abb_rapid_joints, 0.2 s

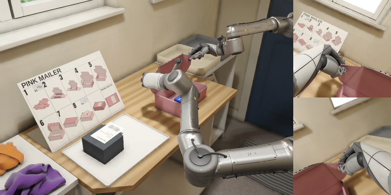R joints 100 70 -87 103 -134 50 -38, 759 -184 979, 60 60 -53, 72 -69 4, 0, tips 17 43 134, 25 56 135, 6 60 135, -10 44 70. L joints 64 53 -49 106 35 -56 120, 793 125 978, 43 -73 -53, -88 -48 -4, 0, tips 17 -43 134, 25 -56 134, 6 -61 136, -11 -43 69. Torso joints 505. Base. Camera 169 1100 1591, 48 -71 -52, -83 -56 0
T_ROB_R: MoveAbsJ [99.5,69.9,-86.8,102.8,-133.8,49.7,-37.8], vmax, fine, tool0;
T_ROB_R: g_MoveTo 0.0;
T_ROB_R: Set_thumb [17.4,43.2,133.7];
T_ROB_R: Set_index [25.0,56.1,134.7];
T_ROB_R: Set_middle [6.4,60.0,135.2];
T_ROB_R: Set_ring [-10.4,43.9,69.6];
T_ROB_L: MoveAbsJ [64.2,53.1,-49.0,105.7,34.8,-56.1,120.1], vmax, fine, tool0;
T_ROB_L: g_MoveTo 0.0;
T_ROB_L: Set_thumb [17.3,-43.1,133.8];
T_ROB_L: Set_index [25.2,-56.0,134.4];
T_ROB_L: Set_middle [6.1,-60.5,135.8];
T_ROB_L: Set_ring [-10.6,-43.4,69.5];
Set_torso [504.8];
Set_base [0.0,0.0,0.0];

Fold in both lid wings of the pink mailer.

T_ROB_R: MoveAbsJ [100.5,67.6,-85.9,104.8,-135.9,59.5,-31.5], vmax, fine, tool0;
T_ROB_R: Set_thumb [21.3,79.0,113.8];
T_ROB_R: Set_index [21.2,40.1,126.7];
T_ROB_R: Set_middle [5.3,41.5,124.3];
T_ROB_R: Set_ring [-10.4,43.9,66.8];
T_ROB_L: MoveAbsJ [65.0,51.4,-50.4,108.3,28.2,-65.3,128.9], vmax, fine, tool0;
T_ROB_L: Set_thumb [21.8,-79.8,114.3];
T_ROB_L: Set_index [21.2,-39.8,125.7];
T_ROB_L: Set_middle [5.5,-39.4,123.8];
T_ROB_L: Set_ring [-10.6,-43.4,66.7];
Set_torso [502.2];
